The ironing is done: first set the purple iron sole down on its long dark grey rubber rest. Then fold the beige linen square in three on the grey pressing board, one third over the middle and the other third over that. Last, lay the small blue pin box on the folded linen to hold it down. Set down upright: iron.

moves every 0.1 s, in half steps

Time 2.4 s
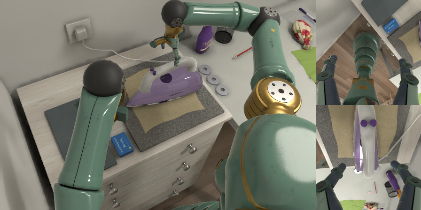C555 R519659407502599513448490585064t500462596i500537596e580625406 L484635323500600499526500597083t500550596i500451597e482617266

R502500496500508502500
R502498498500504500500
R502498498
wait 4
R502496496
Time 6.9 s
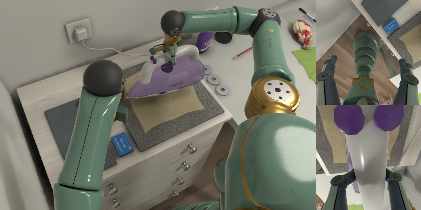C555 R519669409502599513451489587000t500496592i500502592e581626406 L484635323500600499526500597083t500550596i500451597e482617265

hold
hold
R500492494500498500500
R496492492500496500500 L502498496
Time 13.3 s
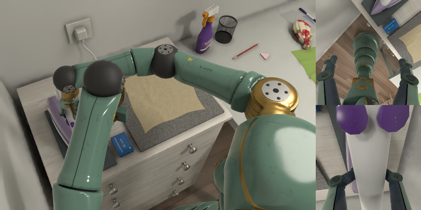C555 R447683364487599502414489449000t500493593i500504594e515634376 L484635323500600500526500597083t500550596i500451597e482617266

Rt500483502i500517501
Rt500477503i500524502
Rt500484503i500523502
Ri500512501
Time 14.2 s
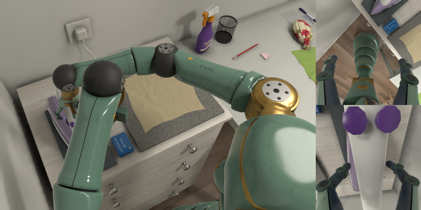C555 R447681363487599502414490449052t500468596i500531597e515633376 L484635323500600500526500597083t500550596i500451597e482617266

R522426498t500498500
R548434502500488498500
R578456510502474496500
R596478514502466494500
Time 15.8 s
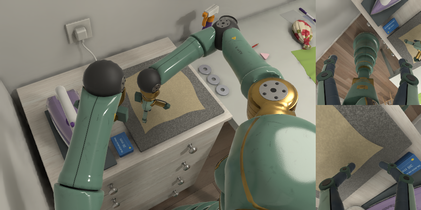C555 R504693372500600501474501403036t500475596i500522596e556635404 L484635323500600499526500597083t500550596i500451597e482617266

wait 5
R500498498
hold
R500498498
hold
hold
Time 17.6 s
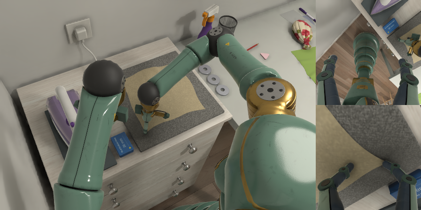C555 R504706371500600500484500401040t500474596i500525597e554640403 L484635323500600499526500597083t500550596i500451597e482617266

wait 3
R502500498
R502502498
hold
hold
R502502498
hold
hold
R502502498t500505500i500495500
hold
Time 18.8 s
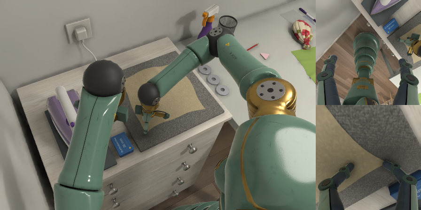C555 R504707371500600500485500401038t500475596i500525596e554640403 L484635323500600499526500597083t500550596i500451597e482617266

R502504498t500508500
Rt500505500
Rt500512500i500488500
Rt500509500i500495501
R502502496t500507498i500490498
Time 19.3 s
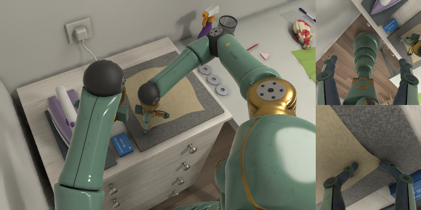C555 R504706371499600500485500401028t500481597i500520597e554640403 L484635323500600499526500597083t500550596i500451597e482617266

Rt500514495i500483494
Rt500515494i500478492
R502500498
Rt500508497i500489496
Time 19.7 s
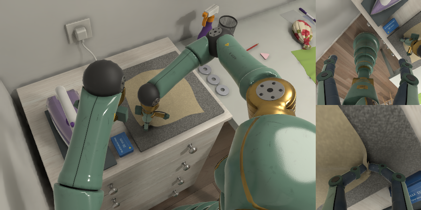C555 R504707371500600500485500401000t500494593i500505592e554641403 L484635323500600499526500597083t500550596i500451597e482617266

R502500498t500508498i500491497
hold
R502502498i500490496
Rt500509496i500489495
Ri500488495
hold
hold
R500504496
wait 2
R502502498
hold
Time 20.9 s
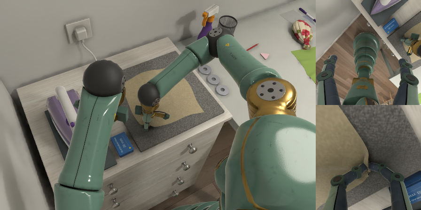C555 R504707371500600500485500401000t500494594i500505593e553641403 L484635323500600499526500597083t500550596i500451597e482617266

Ri500488494
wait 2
R504490506500512500500
R506480514498524500500
R512474522498536500500t500510496
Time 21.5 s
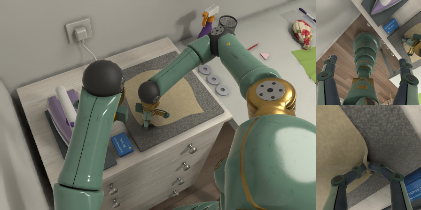C555 R504706372500600500479500402000t500494594i500505594e555640403 L484635323500600499526500597083t500550596i500451597e482617266

R518474526500544498500
R522478526500554498500i500487494
R526484522500564500500t500510495
R528490522500568500500t500511495i500486493
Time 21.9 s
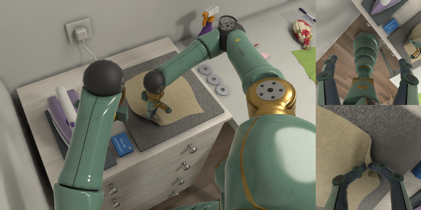C555 R508701378500600499447499415000t500495595i500505594e562637405 L484635323500600500526500597083t500550596i500451597e482617266

R532492520502570500500t500511494
R534494520502570500500
R538496518500570500500t500512494i500485492
R538498514500570500500
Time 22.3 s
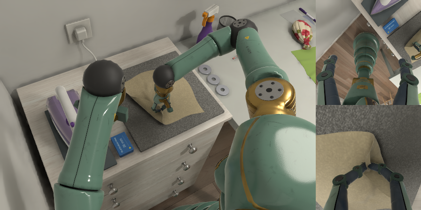C555 R515700382500600500412500453000t500495595i500505594e570635406 L484635323500600499526500597083t500550596i500451597e482617266

R538498510500570500500
R536500504500570500500
R534502498500568500500
R530504494500566500500
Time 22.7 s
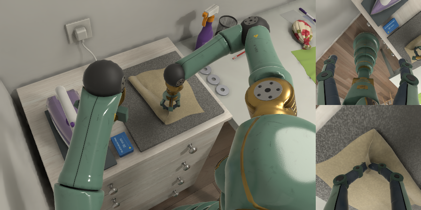C555 R523700384500600499400500508000t500495596i500505595e577632406 L484635323500600499526500597083t500550596i500451597e482617266

R524506492500560500500
R518504494500546500500
R512502494500532500500
R506500496500516500500
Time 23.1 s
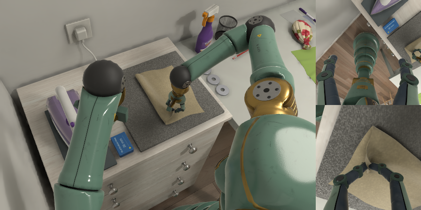C555 R527702384500600499409500542000t500495596i500505595e580632406 L484635323500600499526500597083t500550596i500451597e482617266

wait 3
Rt500509495i500488494
Rt500500499i500498499
Rt500492501i500507502
Rt500490501i500510502
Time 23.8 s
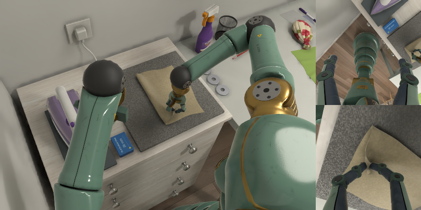C555 R527702384500600499410500544005t500491596i500507595e580632406 L484635323500600499526500597083t500550596i500451597e482617266

Rt500490501i500512502
Rt500495500i500507501
Ri500503500
hold
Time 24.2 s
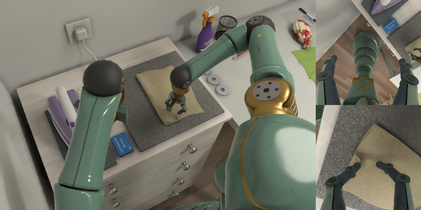C555 R527702384500600499410500544021t500484596i500516597e580632406 L484635323500600499526500597083t500550596i500451597e482617266

R508506494
R520516488t500497500i500503500
R534512482t500490500i500510500
R544502478
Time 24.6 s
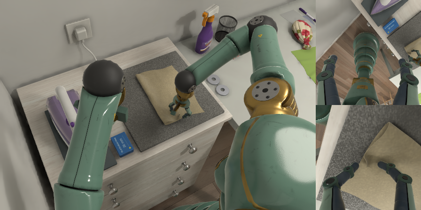C555 R532704381500600499410500544030t500479596i500520597e581631406 L484635323500600499526500597083t500550596i500451597e482617266

R546476488
R542450504502496500500
R544448528502490500500e566462484
R550464546500488500500
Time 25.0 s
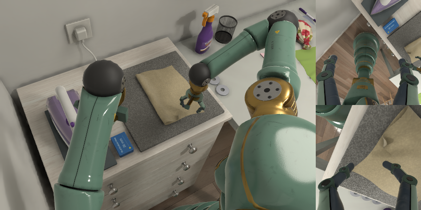C555 R541696384500600500408500540040t500474596i500525596e592624403 L484635323500600500526500597083t500550596i500451597e482617266

R544480546500490500500
R530488534502492500500
R516492516
R508496504500498500500
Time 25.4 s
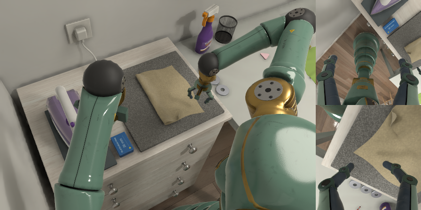C555 R547694391500600500407500536040t500474596i500525596e601619400 L484635323500600499526500597083t500550596i500451597e482617266

R502498498
hold
hold
R502508498
R504522498500502500500
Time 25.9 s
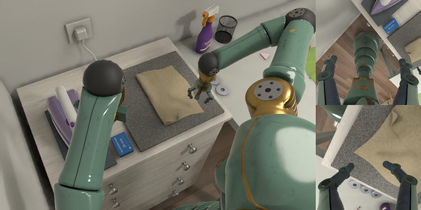C555 R547694391500600500406500535040t500474596i500525596e601619400 L484635323500600499526500597083t500550596i500451597e482617266

R504536498500506498500
R506548496500508498500
R506546496502506500500
R506534498
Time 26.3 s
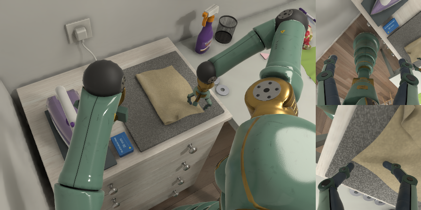C555 R547703391501600500408501539040t500474596i500525596e596622402 L484635323500600499526500597083t500550596i500451597e482617266

R504518498500502500500
hold
hold
hold
R500500498
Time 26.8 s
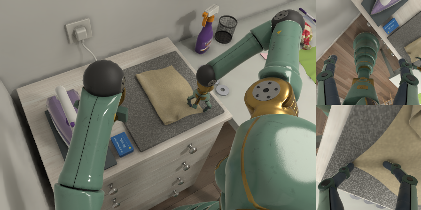C555 R548706391501600500408501540040t500474596i500525596e595623402 L484635323500600500526500597083t500550596i500451597e482617266

R500502498
R502504498
R502504496
R502504496i500500501
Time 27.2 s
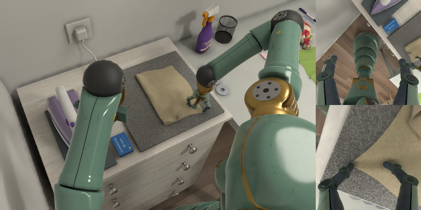C555 R548707391500600500408500540040t500474596i500526596e595623402 L484635323500600500526500597083t500550596i500451597e482617266

R502504498500500500500
hold
R502502498t500502500i500497501
Rt500504500i500495500
R502504496t500509499i500486498
Rt500515497i500479495
Rt500515496i500478494
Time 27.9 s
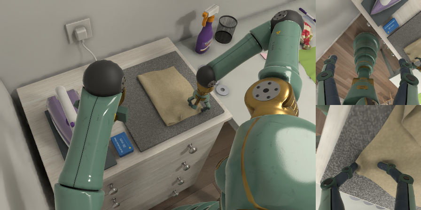C555 R548707390500600500408500540019t500483595i500513594e595623403 L484635323500600499526500597083t500550596i500451597e482617266

Rt500514496i500482494
Rt500511497i500488496
R502500498t500495504i500511506
R502498498t500492505i500514507
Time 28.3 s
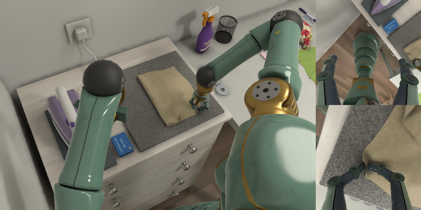C555 R548707391501600500408500540004t500491593i500506593e595624403 L484635323500600500526500597083t500550596i500451597e482617266

Rt500490504i500516506
Rt500490504
Rt500490503i500511503
Rt500490503i500511503
hold
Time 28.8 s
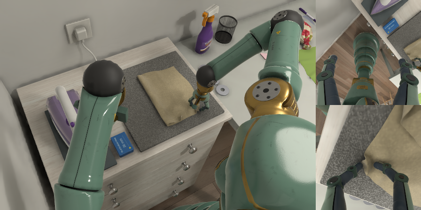C555 R548707391500600500408500540016t500486596i500513596e595623403 L484635323500600500526500597083t500550596i500451597e482617266

Rt500502501i500499501
Rt500504500i500497501
Rt500505500
R502502498t500506500i500496501
Ri500495500
Rt500506500i500495500
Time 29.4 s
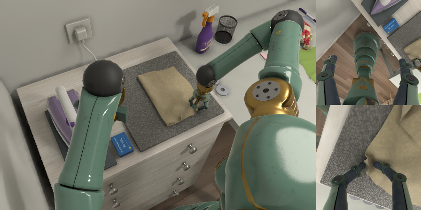C555 R547706391500600500408500540010t500491597i500512597e595623402 L484635323500600499526500597083t500550596i500451597e482617266

Rt500506500i500499500
Rt500506500
Rt500506500
Rt500506500
Rt500504499i500498499
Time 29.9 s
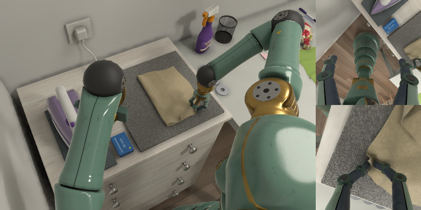C555 R548706390501600500408500540002t500499597i500512597e595623402 L484635323500600500526500597083t500550596i500451597e482617266

Rt500506496i500489496
Rt500511493i500482492
Rt500513491i500478489
hold
hold
hold
R500504498
R500502498i500480490
hold
hold
R502502498
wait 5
R494488502500490500500
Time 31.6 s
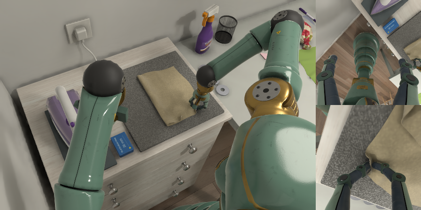C555 R548707391500600500408500540000t500499596i500510596e595623402 L484635323500600500526500597083t500550596i500451597e482617266

R486478506500478500500
R478472506500468502500
R474470502500462502500
R470476498500450500500
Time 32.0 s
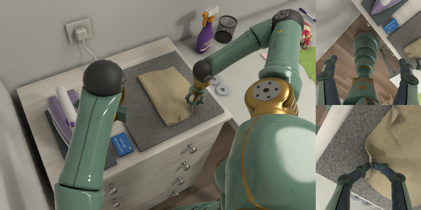C555 R543702392500600500402500520000t500499596i500510596e595623403 L484635323500600499526500597083t500550596i500451597e482617266

R470484496500440500500
R468488494500434500500
R468490490500434500500
R466494488500432500500
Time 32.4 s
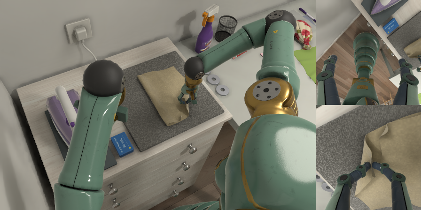C555 R536699391500600500403500474000t500499596i500510596e590625404 L484635323500600499526500597083t500550596i500451597e482617266

R466496484500432500500
R468498480500432500500
R470500478502432500500
R476502476502432500500
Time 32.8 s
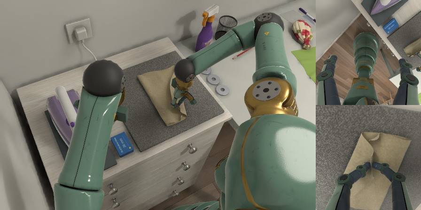C555 R529699388500600500428500430000t500499596i500509596e583629406 L484635323500600499526500597083t500550596i500451597e482617266

R482502474500434500500
R488504476500438500500
R492504478500442500500
R494504482500456500500
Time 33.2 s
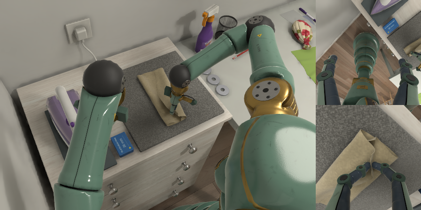C555 R526700383500600500467500406000t500499596i500509596e579632406 L484635323500600499526500597083t500550596i500451597e482617266

R498502488500470500500
R500500494
R502500496500496500500
hold
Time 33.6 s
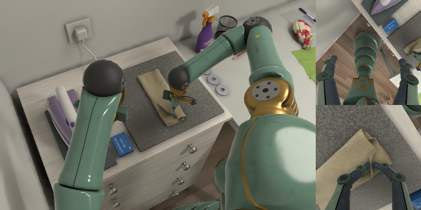C555 R525701382500600500480500402000t500499596i500509596e578633406 L484635323500600499526500597083t500550596i500451597e482617266

hold
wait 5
R504498490
R508498484
R508498486
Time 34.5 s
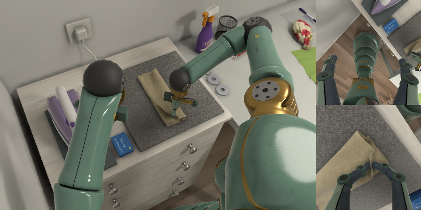C555 R526701380500600500480500402000t500499596i500509596e578633406 L484635323500600499526500597083t500550596i500451597e482617266

hold
hold
hold
hold
hold
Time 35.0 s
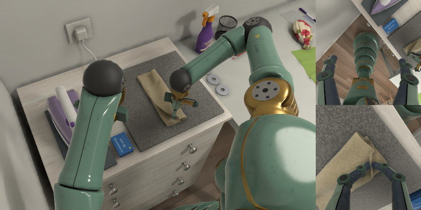C555 R526701380500600500480500402000t500499596i500509596e578633406 L484635323500600499526500597083t500550596i500451597e482617266

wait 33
Rt500508495i500485493
Rt500496499i500496498
Rt500487500i500504500
Rt500486500i500507501
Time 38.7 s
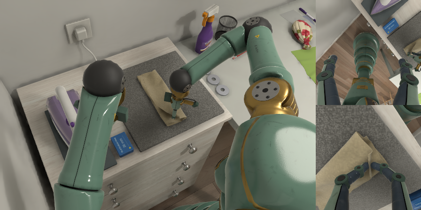C555 R526701380500600500480500402002t500495595i500508595e578633406 L484635323500600499526500597083t500550596i500451597e482617266

Rt500488501
Rt500495500
Rt500499500
hold
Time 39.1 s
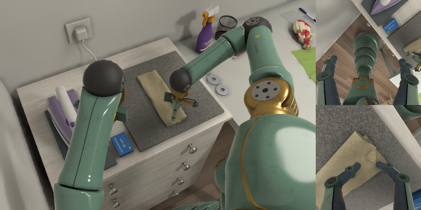C555 R526701380500600500480500402020t500484596i500515597e578633406 L484635323500600499526500597083t500550596i500451597e482617266

R500508490
R498518478
R494514464
R490502454e466516500
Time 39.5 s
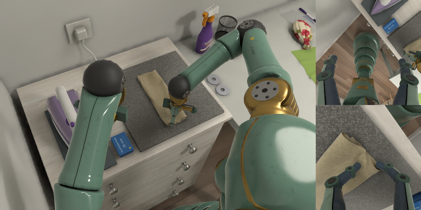C555 R525703374500600500480500402020t500484596i500515597e575635406 L484635323500600499526500597083t500550596i500451597e482617266

R488478456e468506500
R482454464500496500500t500495500i500505500
R460460468500480500500t500483500i500517500
R434478468500460502500t500472500i500528500
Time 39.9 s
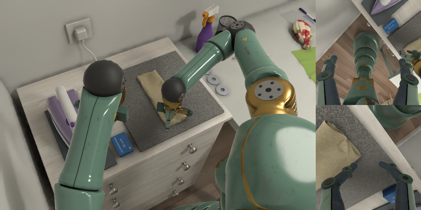C555 R518697367500600500490500401038t500475596i500523597e568637406 L485635323500600499526500597083t500550596i500451597e482617266

R416488464500448500500t500473501i500530500
R410490462500446500500t500482500i500521499
R408492462500448502500t500491499
R412494464500450502500
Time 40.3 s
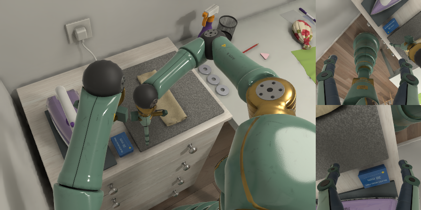C555 R499695360500600500528500404083t500452597i500549597e549641401 L484635323500600499526500597083t500550596i500451597e482617266

R424494468502456500500e424502466
R440494474502466500500t500499500
R460494482500478502500
R480496490500488502500
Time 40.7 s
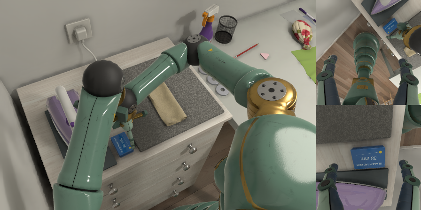C555 R487694355500600500549500413083t500450596i500549597e536642395 L484635323500600500526500597083t500550596i500451597e482617266

R492498494500494500500
hold
hold
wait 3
R504500500
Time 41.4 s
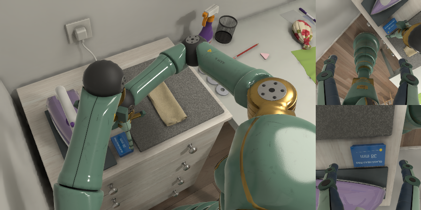C555 R487694355500600500550500413083t500450596i500549597e535642394 L484635323500600500526500597083t500550596i500451597e482617266

hold
hold
hold
R496512494
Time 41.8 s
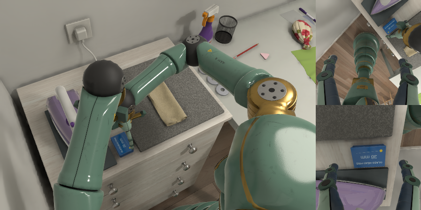C555 R487695355500600500550500413083t500450596i500549597e536642394 L484635323500600500526500597083t500550596i500451597e482617266

R492528492
R492544490
R492552492
R496548494
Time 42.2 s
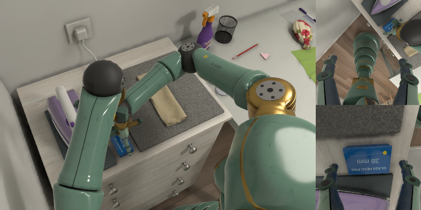C555 R485705354500600500550500413083t500450596i500549597e534646392 L484635323500600500526500597083t500550596i500451597e482617266

R498534496
R502518498
hold
hold
Rt500504500i500494500
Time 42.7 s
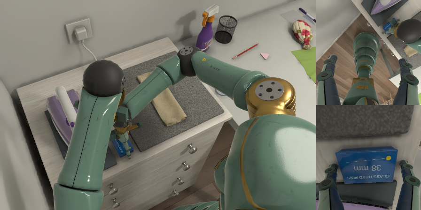C555 R485708353500600500550500413083t500450596i500549597e533648390 L484635323500600500526500597083t500550596i500451597e482617266

Rt500512500i500488500
Ri500488500
Rt500510500i500489500
Rt500504500i500499500
Rt500503502i500490502
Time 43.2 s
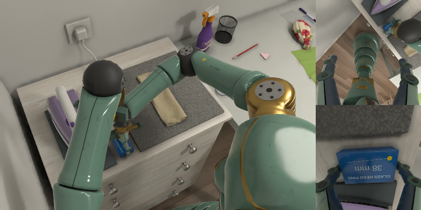C555 R485708353500600500550500413069t500460596i500540597e533648390 L484635323500600500526500597083t500550596i500451597e482617266

Rt500509502i500480501
Rt500512502i500474500
R500496500t500514501i500477499
R500486500t500517500i500476498
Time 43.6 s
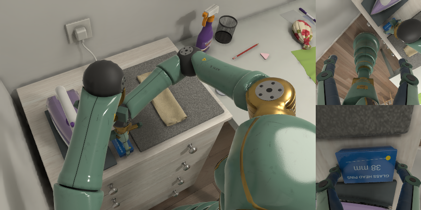C555 R485708353500600500550500413067t500459597i500537598e533648390 L484635323500600500526500597083t500550596i500451597e482617266

R502472498i500477498
R502454498
R502444498
R502452498
